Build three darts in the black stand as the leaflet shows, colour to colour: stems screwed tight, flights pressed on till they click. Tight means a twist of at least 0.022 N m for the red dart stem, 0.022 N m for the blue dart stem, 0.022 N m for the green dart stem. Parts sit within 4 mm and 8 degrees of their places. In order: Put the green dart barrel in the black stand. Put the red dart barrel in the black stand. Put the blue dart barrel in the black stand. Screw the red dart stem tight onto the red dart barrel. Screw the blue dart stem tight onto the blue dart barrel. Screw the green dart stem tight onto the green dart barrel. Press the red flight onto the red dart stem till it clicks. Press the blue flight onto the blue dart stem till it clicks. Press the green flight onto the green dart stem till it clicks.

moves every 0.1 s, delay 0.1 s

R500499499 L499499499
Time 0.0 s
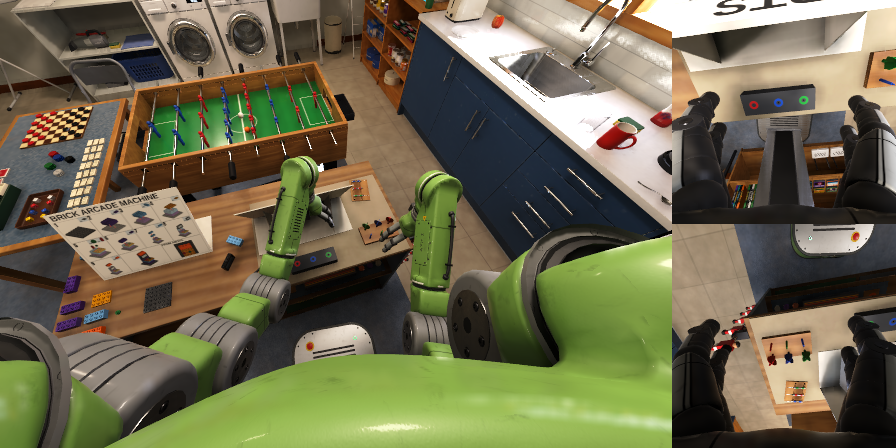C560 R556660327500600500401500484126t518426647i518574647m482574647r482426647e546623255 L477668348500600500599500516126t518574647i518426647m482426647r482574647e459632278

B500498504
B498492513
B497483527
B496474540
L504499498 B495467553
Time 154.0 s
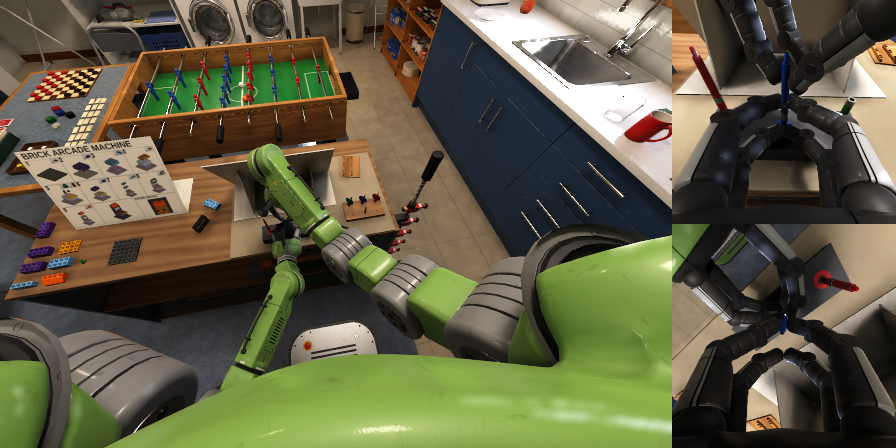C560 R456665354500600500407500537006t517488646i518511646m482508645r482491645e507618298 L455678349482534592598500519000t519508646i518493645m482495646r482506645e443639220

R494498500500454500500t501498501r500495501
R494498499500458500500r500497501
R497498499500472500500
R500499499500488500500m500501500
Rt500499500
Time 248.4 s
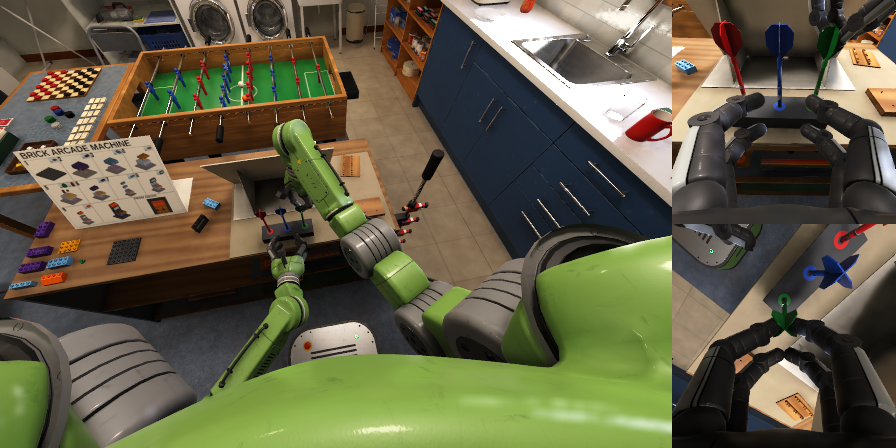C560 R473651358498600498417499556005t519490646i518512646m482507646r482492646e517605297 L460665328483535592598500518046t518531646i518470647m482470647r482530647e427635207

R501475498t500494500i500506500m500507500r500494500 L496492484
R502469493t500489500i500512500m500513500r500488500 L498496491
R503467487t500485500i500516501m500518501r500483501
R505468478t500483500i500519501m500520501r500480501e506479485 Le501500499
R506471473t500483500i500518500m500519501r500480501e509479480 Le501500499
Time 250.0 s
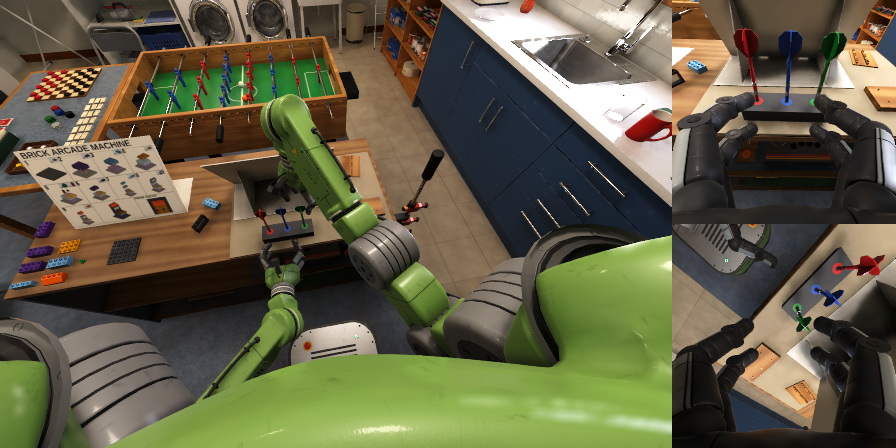C560 R475630345498600498417499556060t519462646i518538647m482538647r482462647e521592288 L458662322483534592598500518060t518538646i518462647m482462647r482538647e421632204

hold
L501499499
hold
hold
hold
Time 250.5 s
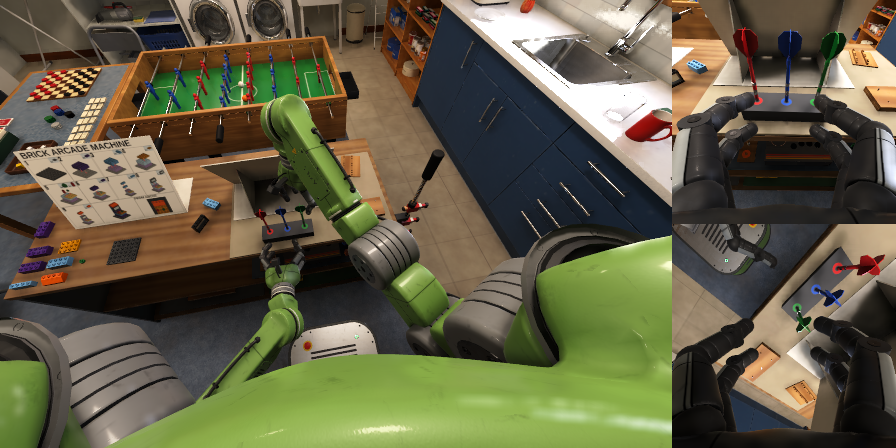C560 R475630345498600498417499556060t519462646i518538647m482538647r482462647e521592288 L458662322483534592598500518060t518538646i518462647m482462647r482538647e421632204

hold
hold
hold
hold
hold
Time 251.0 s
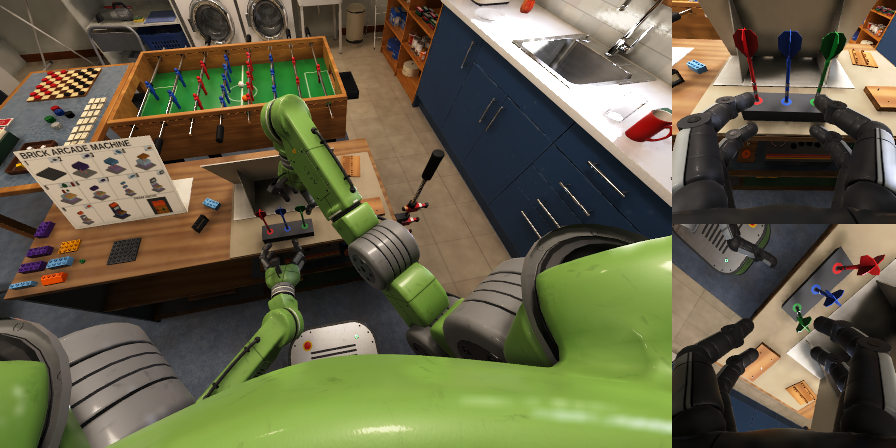C560 R475630345498600498417499556060t519462646i518538647m482538647r482462647e521592288 L458662322483534592598500518060t518538646i518462647m482462647r482538647e421632204

done
